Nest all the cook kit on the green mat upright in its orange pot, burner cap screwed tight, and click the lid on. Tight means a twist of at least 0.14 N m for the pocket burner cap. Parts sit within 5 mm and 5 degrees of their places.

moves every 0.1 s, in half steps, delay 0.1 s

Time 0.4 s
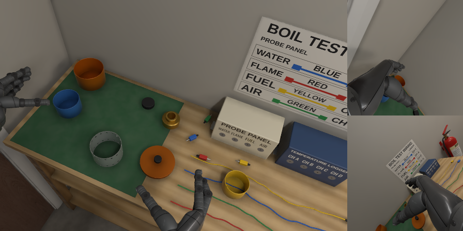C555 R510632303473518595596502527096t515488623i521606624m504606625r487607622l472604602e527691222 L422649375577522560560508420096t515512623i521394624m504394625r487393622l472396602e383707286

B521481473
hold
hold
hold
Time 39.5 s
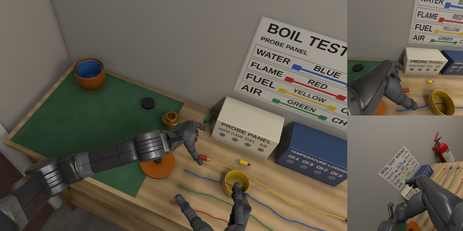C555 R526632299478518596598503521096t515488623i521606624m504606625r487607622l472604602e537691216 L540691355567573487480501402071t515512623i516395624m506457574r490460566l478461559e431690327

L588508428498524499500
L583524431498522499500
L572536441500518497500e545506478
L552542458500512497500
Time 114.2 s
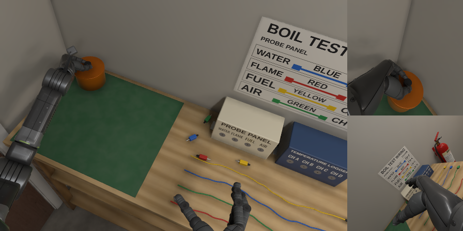C555 R526632299478518596598503521096t515488623i521606624m504606625r487607622l472604602e537691216 L431698443553563557574499432009t516471624i516438625m507455563r490457556l478458551e402689325

hold
L501500498
L501506498
L501510498
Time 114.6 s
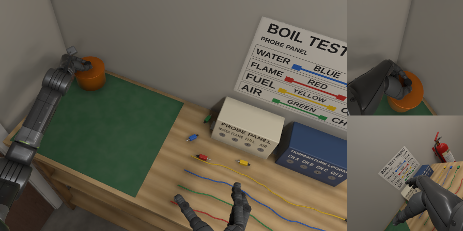C555 R526632299478518596598503521096t515488623i521606624m504606625r487607622l472604602e537691216 L431698443553563557574499432009t516471624i516438625m507455563r490457556l478458551e402689325

L501512498
L500516497
L501520498
L501524498
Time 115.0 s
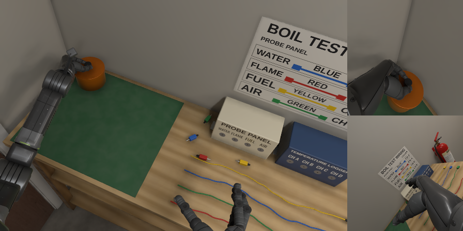C555 R526632299478518596598503521096t515488623i521606624m504606625r487607622l472604602e537691216 L431699443553562557574499432010t517471624i516439625m507455563r490457556l478458551e403689325

L503526497
L503530497
L503530497
L504530498
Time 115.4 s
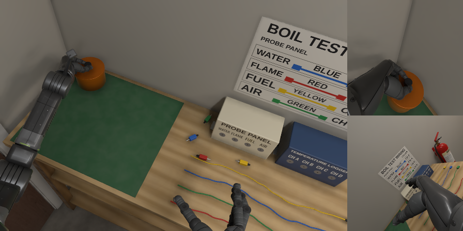C555 R526632298478518596598503521096t515488623i521606624m504606625r487607622l472604602e537691217 L431699443554561558573500432010t518471624i517439625m507455563r490457556l478458551e403689325

L504532498t502462482
L504534498
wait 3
L504530498t500479493i502521492
L504526498t500499500i500501500
L504522498t500501500i500499500
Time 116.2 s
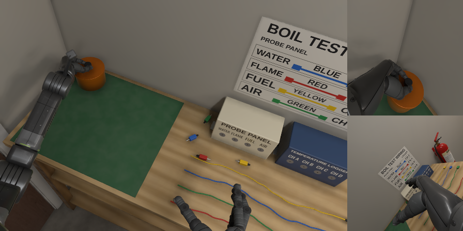C555 R526632298478518596598503521096t515488623i521606624m504606625r487607622l472604602e537691217 L431699443554561558574500432010t518472624i516438625m507455563r490457556l478458551e403690325

L504514498t499501500i501499500
L506502500t499501500i500498500
L504492498t499501499i500497500
L503478497t497506499i499490500m500501504r500501504l501502502
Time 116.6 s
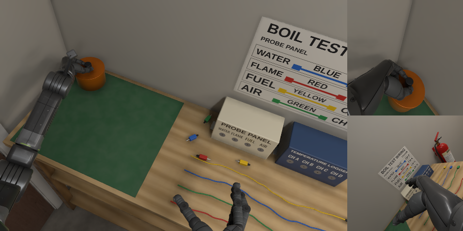C555 R526632299478518596598503521096t515488623i521606624m504606625r487607622l472604602e537691217 L431700443553562557574499432014t519475624i517437625m507455563r490457556l478458551e403690325

L497462495500502500500t497511500i499484500m500500506l500501503
L487442484i499487500m500500506r500502507l501502505
L477430472501500498500t498505501i499494500m500500506l500501504
L463424460503500497500t499501500m500501505r500499503
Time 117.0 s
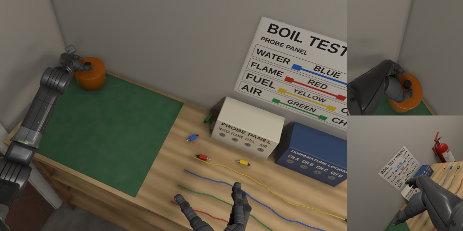C555 R526632299478518596598503521096t515488623i521606624m504606625r487607622l472604602e537691216 L430694442554563556573498432030t517484624i516422625m507455569r490458560l478459554e401688325

L457426452503500497500r500500502l500500502e453496481
L454436450503500497500i500501500r500500502e453498478
L457442452m500500501l500500502e459500478
L464458459501500498500r500501501e472502481
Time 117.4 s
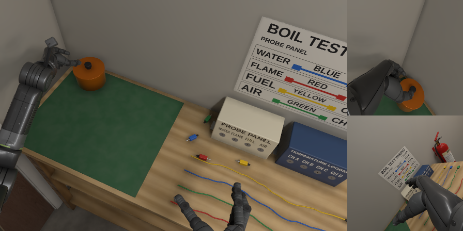C555 R526632299478518596598503521096t515488623i521606624m504606625r487607622l472604602e537691216 L421679432555561558574498432031t516485624i515421625m507456573r490459565l478460558e391688321

L474466469r500501501
L486482483501500498500
L495492493l501501501
hold
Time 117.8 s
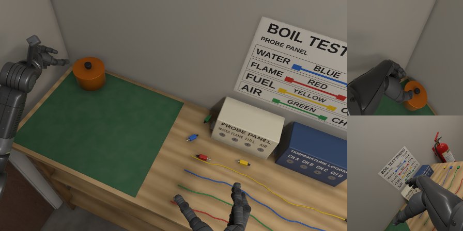C555 R526632299478518596598503521096t515488623i521606624m504606625r487607622l472604602e537691216 L416674427555560558574498432031t516485624i515422625m507456574r490460566l478460559e389688318

hold
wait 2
L503500500
hold
hold
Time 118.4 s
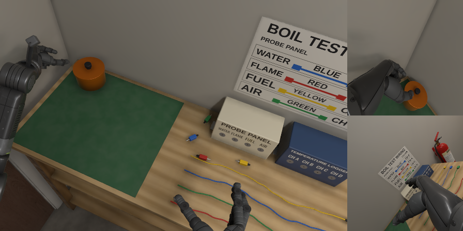C555 R526632299478518596598503521096t515488623i521606624m504606625r487607622l472604602e537691216 L416674427555559558574498432031t516485624i515422625m507456574r490460566l479461560e389689318

hold
hold
hold
hold
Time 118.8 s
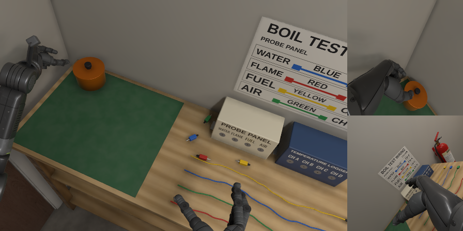C555 R526632299478518596598503521096t515488623i521606624m504606625r487607622l472604602e537691216 L416674427555559558574498432031t516485624i515422625m507456574r490460566l479461560e389689318

hold
hold
hold
hold
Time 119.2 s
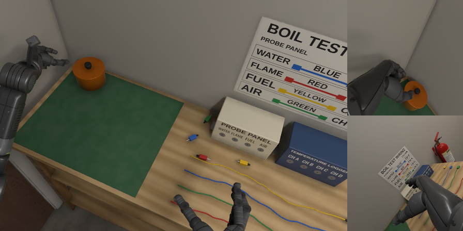C555 R526632299478518596598503521096t515488623i521606624m504606625r487607622l472604602e537691216 L416674427555559558574498432031t516485624i515422625m507456574r490460566l479461560e389689318

done
